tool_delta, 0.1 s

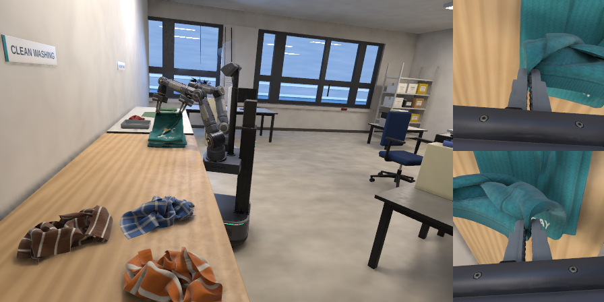R -340 277 1993, -37 87 -32, 88 44 18, 7. L -511 276 1946, -17 97 -18, 96 21 20, 3. Base. Camera 1318, 2 28 96, 100 -7 0

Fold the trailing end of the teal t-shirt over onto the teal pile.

R499500500500500500501 L499500500500500500497 B503493500
